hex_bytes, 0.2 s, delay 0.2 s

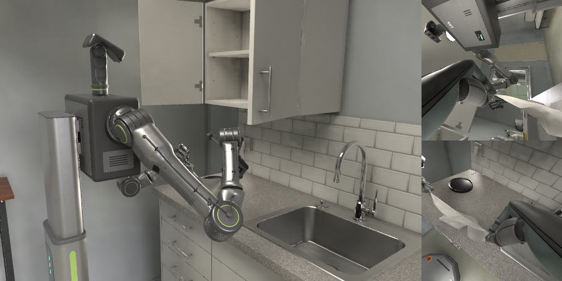R 61 439 1343, -32 93 15, 64 10 76, 0, tips 17 47 150, 20 62 150, 7 54 75, -12 51 67, -26 50 61. L -100 442 1568, 63 27 -72, 55 51 67, 0, tips 12 -49 148, 20 -62 149, 8 -53 75, -12 -51 67, -26 -49 60. Camera 1530, 0 20 98, 100 0 0

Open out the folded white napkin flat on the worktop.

82F7F0784800800800FFF8008008008008008008008008008008008008008008007927B87DB800800800FFF800800800800800800800800800800800800800800800
